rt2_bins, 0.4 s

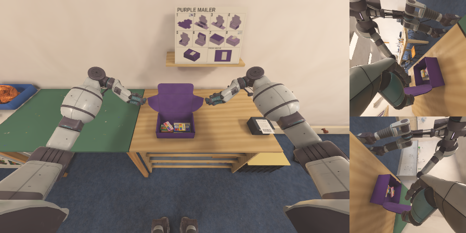R 677 -223 1034, 41 68 -61, -82 56 7, 35, tips 21 30 153, 30 86 155, 6 86 154. L 681 210 1032, 42 -67 -61, 82 58 -7, 35, tips 22 -30 153, 30 -86 154, 6 -86 154. Base. Head 0 50. Camera 107 0 1542, 64 0 -77, 0 -100 0

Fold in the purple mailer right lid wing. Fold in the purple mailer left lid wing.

0 145 152 104 126 128 122 180 128 128 128 128 128 128 128 128 128 142 102 107 128 128 130 180 128 128 128 128 128 128 128 128 128 128 128 128 128 128
